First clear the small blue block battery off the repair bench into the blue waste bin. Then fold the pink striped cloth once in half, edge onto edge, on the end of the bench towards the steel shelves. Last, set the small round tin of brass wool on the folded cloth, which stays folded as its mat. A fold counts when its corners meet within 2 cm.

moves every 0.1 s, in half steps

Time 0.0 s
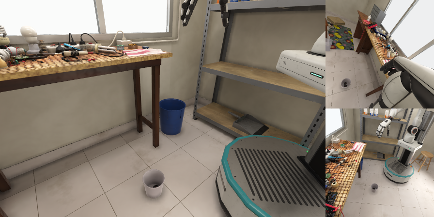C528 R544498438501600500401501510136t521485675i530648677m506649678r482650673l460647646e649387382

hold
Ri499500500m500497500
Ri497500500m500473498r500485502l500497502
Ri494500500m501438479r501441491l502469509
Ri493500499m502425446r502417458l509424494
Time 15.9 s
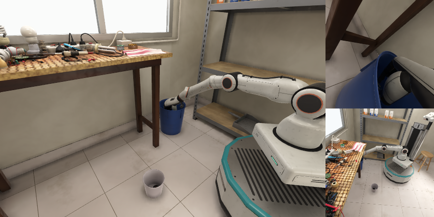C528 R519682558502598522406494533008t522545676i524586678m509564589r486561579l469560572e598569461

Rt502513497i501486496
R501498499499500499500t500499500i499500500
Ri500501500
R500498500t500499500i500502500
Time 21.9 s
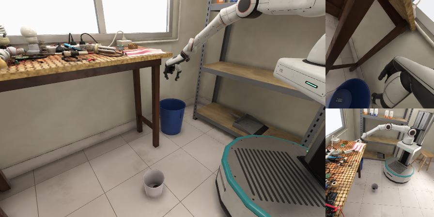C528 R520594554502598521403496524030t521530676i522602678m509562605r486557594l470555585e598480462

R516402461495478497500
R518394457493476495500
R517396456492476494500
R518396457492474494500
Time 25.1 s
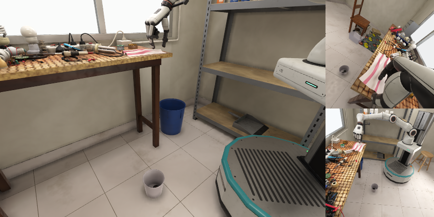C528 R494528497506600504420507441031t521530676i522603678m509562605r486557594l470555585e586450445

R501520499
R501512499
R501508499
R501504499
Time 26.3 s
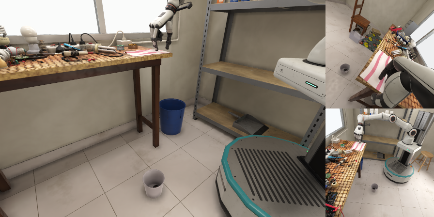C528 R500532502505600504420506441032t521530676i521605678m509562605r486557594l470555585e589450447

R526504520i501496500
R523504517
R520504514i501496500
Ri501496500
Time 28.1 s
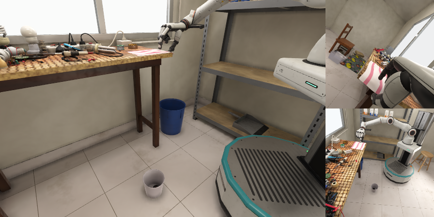C528 R504535504459587471430450449031t521530676i522603678m509562605r486557594l470555585e600461460

R500514492476500530500
R496514490476500530500
R496512490480500526500
hold
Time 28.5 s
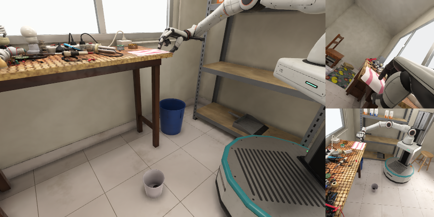C528 R502538502443571459443429459031t521530676i522603678m509562605r486557594l470555585e601474463

hold
hold
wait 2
Rt500503500i500499500
R500498497t500502500
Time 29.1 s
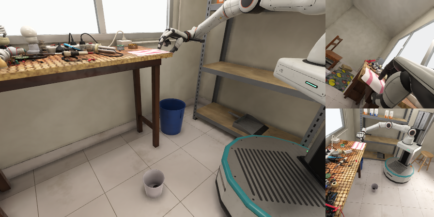C528 R502538502442570458444428459030t521531676i522603678m509562605r486557594l470555585e601475463

R501498499t500506499i500495499m500500498r500500498l500500498
R504496499t500504500i500497500m499500500r499500500l500500499
R506492500i500498501r500500501l501500500
R504492502t500502501i500496501r500500501l500500501
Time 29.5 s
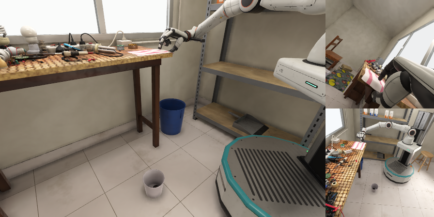C528 R502537502442569458444428459024t522535676i522601678m509561605r486557594l470555584e601475463

R505494503t500503500
R507494502t500504500i500493500
R507492502t499504500
R505492503t499504500i499494500l501500500
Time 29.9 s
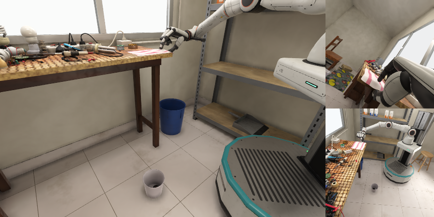C528 R504536503442570458444428459016t521540677i522594678m508561605r486557594l469555585e602474464

R505494503t500504500i500494500
R506494500t500504500i500494500
R504494499t500504500
Rt500501500i500496499
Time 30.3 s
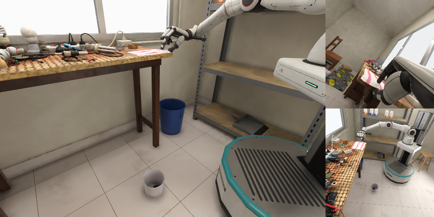C528 R504535503442570458444428459008t521545677i522587679m508561605r486557594l470555585e602474464

Rt501506499i501492498m500500498r500500498l500500498
Rt500501500i500498500m500501500r500500499l501500500
Rt500505499i500496499m500500499r500500498l500500499
R501496499t499502501i499501501m500500501r500500501l500500501
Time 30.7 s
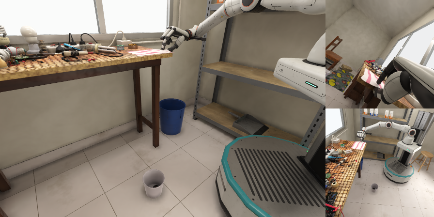C528 R504535503442570458444428459002t521549676i523582677m509562604r486557592l470555584e602474464

R503494500t500503499i500498499m501500500r500500501l500501500
R504492502t500500501i500501501m500500501l500500501
R504492502t500504500i500497500
R504492502
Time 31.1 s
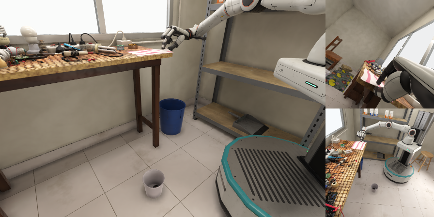C528 R505534504442570458444428459000t521552677i523581678m509562605r486557594l469555585e603474464

R506492500t500505500i500495500
Rt500504500
Rt500504500i501496500
Rt500505500i501495500
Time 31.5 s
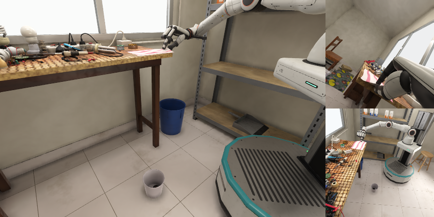C528 R505534504442570458444428459000t521556677i523577679m509562605r486557594l469555585e603474464

Rt500505500i501495500
Rt500506500i501493499
Rt500504498i500494498
Rt501511496i502487496m500500498r500500498l501500498
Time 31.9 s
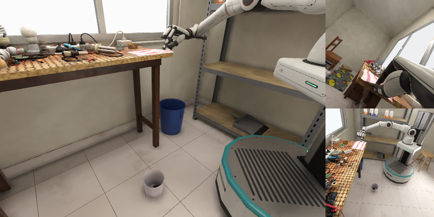C528 R505534504442570458444428459000t521556678i523576679m509562605r486557593l469555585e603474464

Rt501517494i503482494m500500495r500500496l501501496
Rt502520494i504480493r500500496
Rm500500495r500500496l501501496
R497492497505500493500m500500496r500500496l501501497
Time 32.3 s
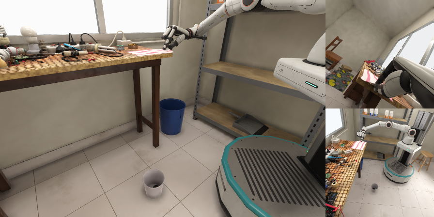C528 R505534504442570458444428459000t522557678i525575679m509562600r486557589l470557580e603474464

R493486493514500480500m500500496r500501496l501501497
R491480490521500473500m500500496r500501496l500501497
R491478490523500471500m501500496r500501496l500501497
R491480490521500470500m501500496r499501496l500501497
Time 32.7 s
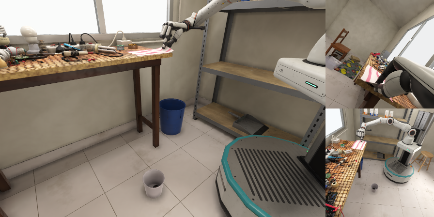C528 R504531503457585469431447451000t522557678i526576679m509562593r486558583l470558575e601461460

R489482488523500469500m500501496r499501497l500501497
R488484489524500470500r499502498
R486482488523500471500m500502498r500502498
R488484487523500471500l500500499
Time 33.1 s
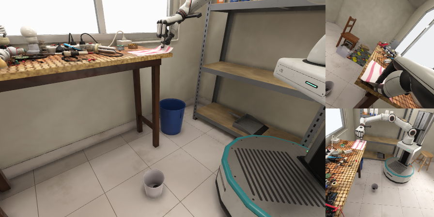C528 R502529502479596484422473444000t522558678i526576679m509564590r486560580l469559573e597451454

R487486485523500471500r500502499
R482488483523500471500
R482490483523500471500
R482492483523500471500
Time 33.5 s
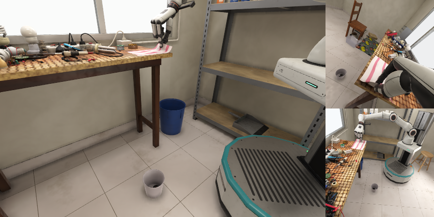C528 R500528500501600500419500442000t522558678i526576679m509564589r486561580l469559572e591447448

R481492482523502471500
R480492481524502473500
R478494479526502472500
R477494478526502472500
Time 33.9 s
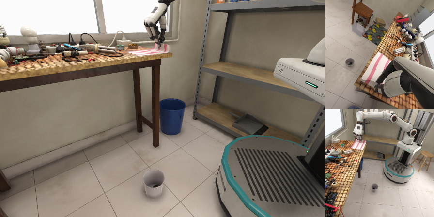C528 R496527498519597515420524445000t522558677i526576680m509564589r486561580l469559572e584448441

R477496478525502474500
R484496482518502481500
R493498490509502492500
R501498499503500497500
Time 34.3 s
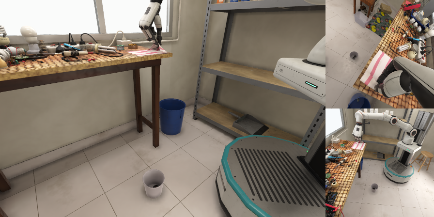C528 R493526495533591526424542450000t522558677i526576680m509564589r486561580l469559572e577453437

hold
hold
hold
hold
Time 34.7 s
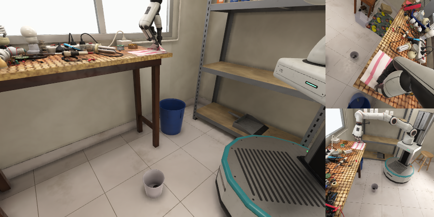C528 R493526495533591527424542450000t522558677i526576680m509564589r486561580l469559572e577454437

hold
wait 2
R488496487501502501500
R473496476505504503500
R459496467507504505500
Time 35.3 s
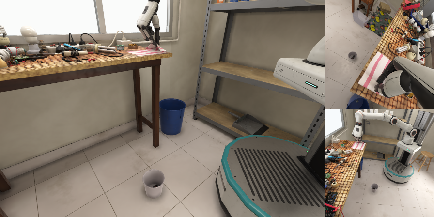C528 R490526493533590527423542452000t522558677i526576680m509564589r486561580l469559572e576454435

R454496466507504505500
R451496466501504510500
R452498465495502515500
R455500468490500519500
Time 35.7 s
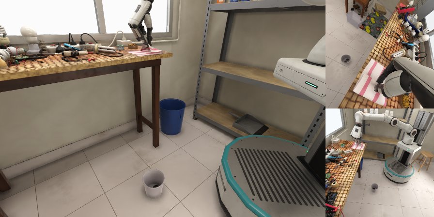C528 R478526485526593526419536454000t522558677i526576680m509564589r486561580l469559572e573456432

R455504468489498521500
R454508469487498522500
R456512469487498522500
R464514475488500519500
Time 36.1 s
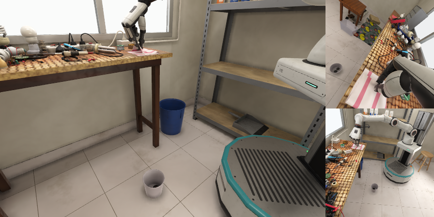C528 R468529477512598518415520451000t522558678i526576679m509564589r486561580l469559572e573456431

R474512483492500515500
R488506492495500510500
hold
hold
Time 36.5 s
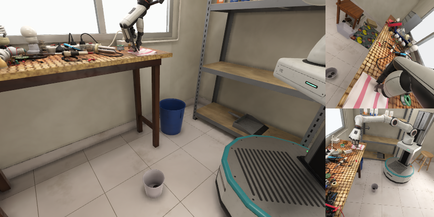C528 R465530476507599515414514450000t522558678i526576679m509564589r486561580l469559572e573456431

hold
hold
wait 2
R503498500
hold
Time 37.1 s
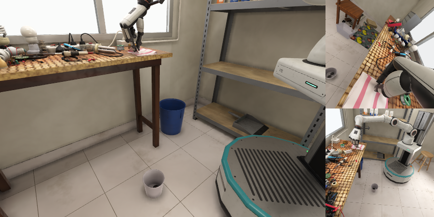C528 R465530476507599515414514450000t522558678i526576679m509564589r486561580l469559572e573456432

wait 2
R500498497t501513495i500485494m500499501r500500501l500500501
R497496494t500491500i498507500m500498507r500500504l501499502
R496496493t501472500i496536501m500497511r500497507l501498506
R497494494t502464501i498539500m500499508r500496511l501497510
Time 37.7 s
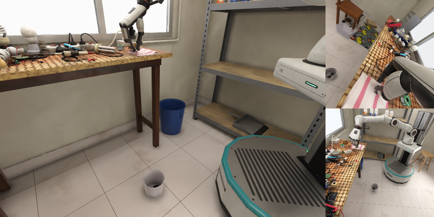C528 R464530475507599515414514450000t521554677i524580679m509562594r486561582l469558574e573456431

R497496497t500466499i499528498
R496492496t499482499i500511498m499501506r500499506l501499505
R499480496500500506500t499492499
R500464497498502513500l501500501
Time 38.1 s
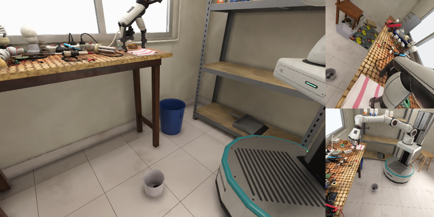C528 R463529475507599515414513450052t522516677i522617678m509562603r486557593l470556584e573456431

R501446507496504520500m500500501
R499442517497504521500
R495456534505512517500
R495478548515520511500
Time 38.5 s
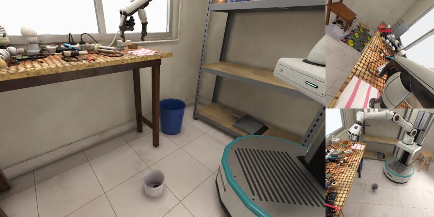C528 R462518478494599514412501453054t521515677i522618678m509562605r486557594l470556584e578444431

R493490555519522510500
R491492556522524510500
R491494556524524508500
R491494556525524510500
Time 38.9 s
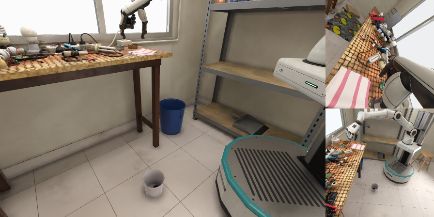C528 R459516492492595530404501471054t521515677i522618678m509562605r486557594l470556584e580439429

R491494556525524510500
R491496556525524510500
R490500558524522508500
R488504559521520508500
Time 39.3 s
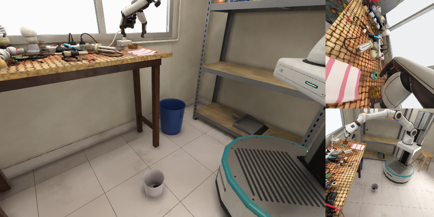C528 R458516504492589545401498486054t521515677i522618678m509562605r486557594l470556584e580438428

R487510560515512505500
R487514560
R492518551
R494516535
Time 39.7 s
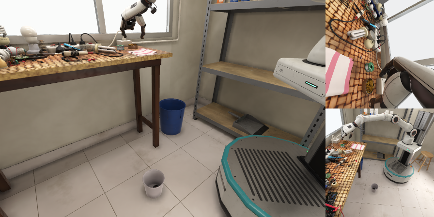C528 R455518518494585552400497494054t521515677i522618678m509562605r486557594l470556584e576450433

R496508514
R500500503
hold
hold
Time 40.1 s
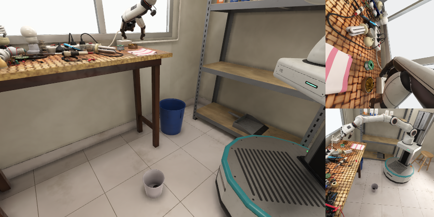C528 R454520521494585553400497493054t521515677i522618678m509562605r486557594l470556584e576453434

R497512497
R496526496
R496540496
R496542496
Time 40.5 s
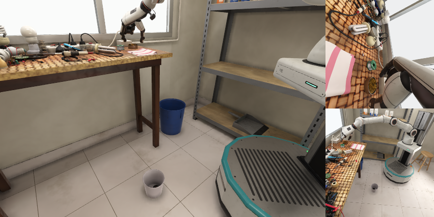C528 R453525521494585553400497493054t521515677i522618678m509562605r486557594l470556584e575456435

R499540496
R500528497
R501512499
hold
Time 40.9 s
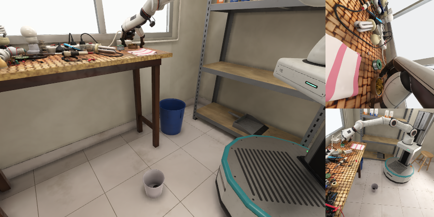C528 R453532520494585553400497493054t521515677i522618678m509562605r486557594l470556584e574459435

hold
R501496499t500503500i500498500
R501494499t500508500i500493500
Rt500512500i500489500
Rt500511500i500488500
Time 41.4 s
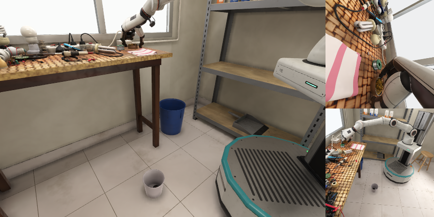C528 R453532520494585553400497493043t521522677i522611678m509562605r486557594l470556584e574459435

Rt500510500i500487500
Rt500509500i500500499
Rt501510498i501487497m500500498r500500498l500500499
Rt502523494i503473493m500499495r500500496l500500496
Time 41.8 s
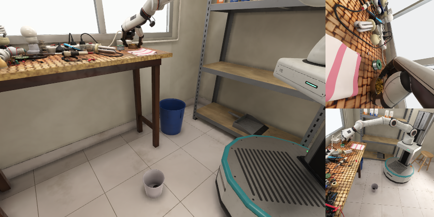C528 R453532520494585553400497493034t521529677i522607678m509562605r486557593l470556584e574459435

Rt503533490i505461489r500500496l501500496
Rt503535491m500500495r500500496l501501496
Rt503537490i504463489m500500495r500500496l501501496
Rm500500496r500501496
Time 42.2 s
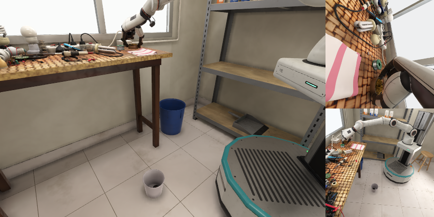C528 R453532520494585553400497493033t521528676i522603678m509561598r486557587l470557579e574459435

Rm500500496r500501496l500501497
Rm500500496r500501496l500501497
Rm500500496r499501496l500501497
Rm500501496r499501497l500501497
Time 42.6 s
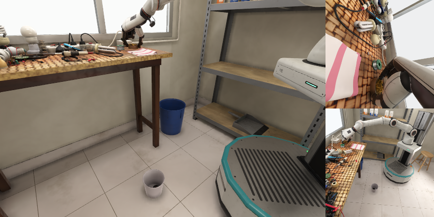C528 R453532520494585553400497493033t521528676i520603677m509561592r486558582l470558574e574459435

R503494497
Rm500502498r500502498l500501499
hold
hold
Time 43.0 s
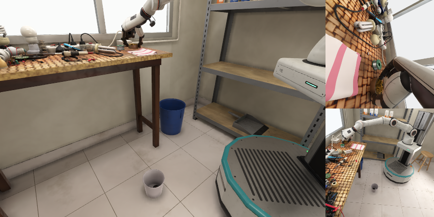C528 R453532520493585553400497493034t521528676i520603677m509564589r486560580l469559572e574458435

R501478499
R502456496
R508434485
R514430468
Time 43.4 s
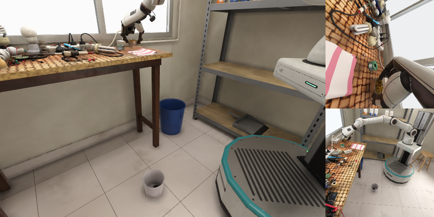C528 R454524519493585553400496493034t521528676i520603677m509564589r486560580l469559572e575453434

R523444447500494500500
R531468432499488499500
R540486421499482499500
R543492413499480499500
